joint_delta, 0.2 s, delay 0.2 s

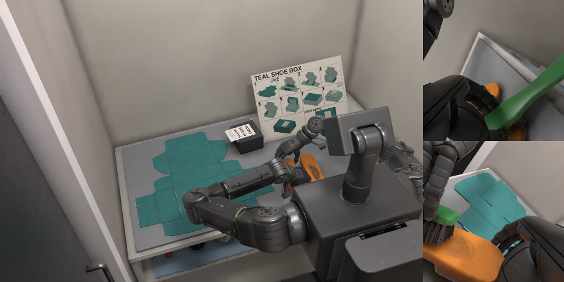R joints 56 30 -59 83 95 -66 -52, 528 -39 68, 0 16 -99, 0 99 16, 51, tips 13 6 105, 17 72 105, 3 68 105, -11 64 102, -23 66 91. L joints 62 34 -84 121 51 -52 -10, 410 -34 62, 35 -5 -94, 4 100 -4, 23, tips 12 -25 104, 19 -60 106, 3 -61 104, -11 -61 102, -23 -59 92. Torso joints 730. Base. Camera -482 439 1203, 73 -13 -67, -26 -96 -9

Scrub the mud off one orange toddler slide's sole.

R499500500500501499498485t503515499i500489499m500497500r500501500l500500500 L536502500454569521451485t503471487i498519493m500507498r501506499l500502500 B500500500
